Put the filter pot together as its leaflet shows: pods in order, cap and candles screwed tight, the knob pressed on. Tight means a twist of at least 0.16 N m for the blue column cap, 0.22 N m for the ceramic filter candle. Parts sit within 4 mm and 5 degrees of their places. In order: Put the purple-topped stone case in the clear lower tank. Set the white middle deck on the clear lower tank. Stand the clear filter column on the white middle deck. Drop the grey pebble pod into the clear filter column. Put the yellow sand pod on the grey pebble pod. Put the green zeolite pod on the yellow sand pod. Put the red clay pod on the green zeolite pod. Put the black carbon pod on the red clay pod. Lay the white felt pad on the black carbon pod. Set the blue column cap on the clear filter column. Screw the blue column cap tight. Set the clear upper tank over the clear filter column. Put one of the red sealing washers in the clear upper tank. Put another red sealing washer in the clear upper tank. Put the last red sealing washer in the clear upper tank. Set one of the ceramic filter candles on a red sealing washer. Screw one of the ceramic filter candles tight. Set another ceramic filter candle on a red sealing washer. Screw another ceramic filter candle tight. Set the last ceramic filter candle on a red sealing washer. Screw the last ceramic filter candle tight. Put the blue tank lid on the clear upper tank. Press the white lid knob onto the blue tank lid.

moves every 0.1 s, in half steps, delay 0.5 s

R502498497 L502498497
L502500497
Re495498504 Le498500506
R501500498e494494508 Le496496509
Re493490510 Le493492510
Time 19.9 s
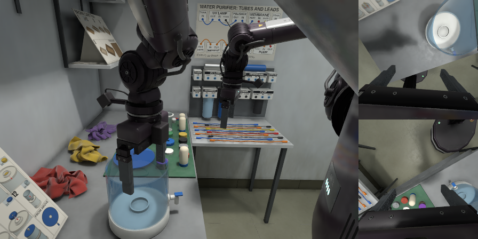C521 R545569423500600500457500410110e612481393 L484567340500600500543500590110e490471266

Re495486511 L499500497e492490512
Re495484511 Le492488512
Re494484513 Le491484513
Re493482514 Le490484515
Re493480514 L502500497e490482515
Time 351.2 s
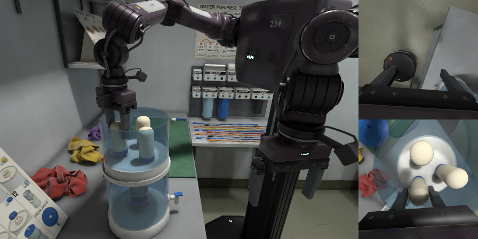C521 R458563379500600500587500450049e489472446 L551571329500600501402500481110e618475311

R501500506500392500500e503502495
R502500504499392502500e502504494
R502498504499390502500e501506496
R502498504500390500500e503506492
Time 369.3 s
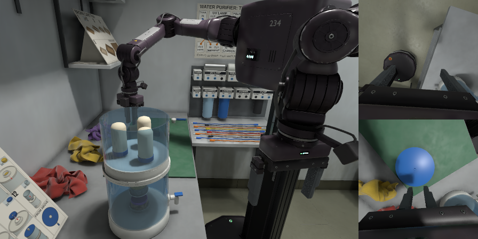C521 R449593461500600499588500453026e486486515 L551571329500600501402500481110e618474311

R502542501
R502520501
hold
hold
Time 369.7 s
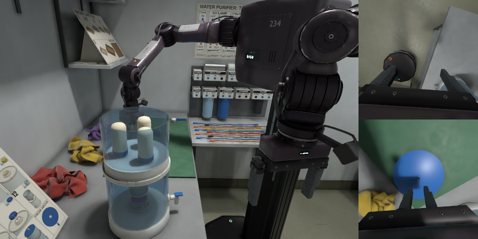C521 R448614466500600499588500453026e484496511 L551571329500600501402500481110e618475311

hold
R503498499
R504498498
R503498495
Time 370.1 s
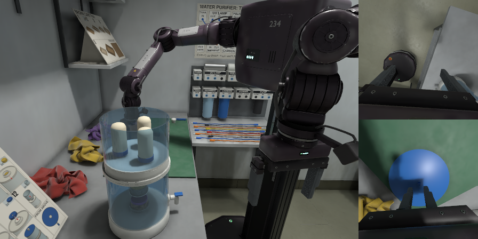C521 R448620466500600499588500453026e484499509 L551571329500600501402500481110e618475311

hold
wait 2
R503522499
R504544501
R503548502
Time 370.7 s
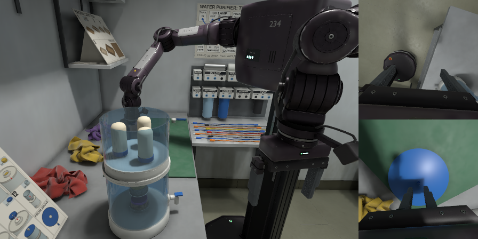C521 R448620465500600499588500453026e483499509 L551571329500600501402500481110e618475311

R502538501
R503520499
R502504501
hold
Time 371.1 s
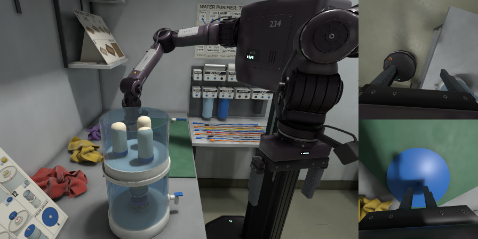C521 R449625465500600499588500453026e483502507 L551571329500600501402500481110e618475311

R502498501500500500474
hold
hold
hold
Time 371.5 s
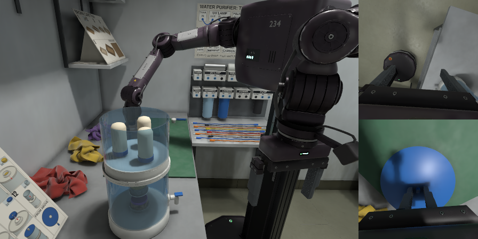C521 R449631465500600499588500453026e483506505 L551571329500600501402500481110e618475311

hold
hold
R503496499
R503476499
R502456501
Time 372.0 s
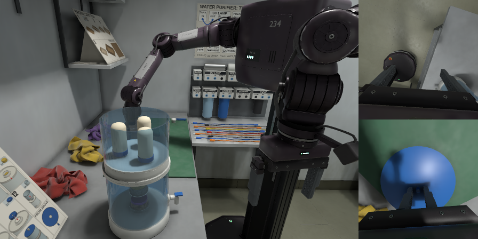C521 R449631465500600499588500453013e483506504 L551571329500600501402500481110e618475311

R501452503e499468512
R503458502e497478505
R502474501
hold
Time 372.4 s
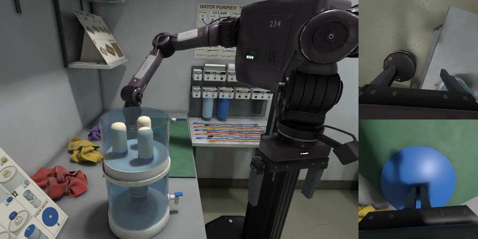C521 R449629465500600499588500453009e483505505 L551571329500600501402500481110e618475311

hold
hold
hold
hold
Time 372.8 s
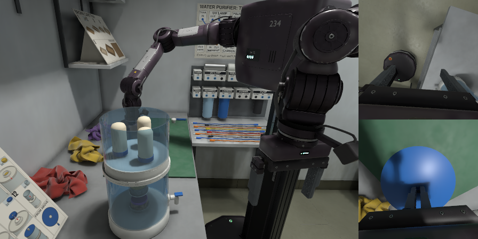C521 R449621465500600499588500453009e483500509 L551571329500600501402500481110e618475311

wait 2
R502474501
R502446501
R502420497
R502406494
R502398489e507458514 Le493496500
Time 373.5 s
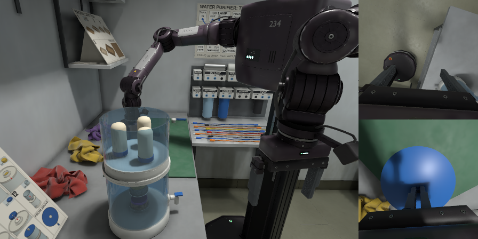C521 R449621465500600499588500453009e483500509 L551571329500600501402500481110e618475311

R504394483
R504394476
R505398472
R503400463
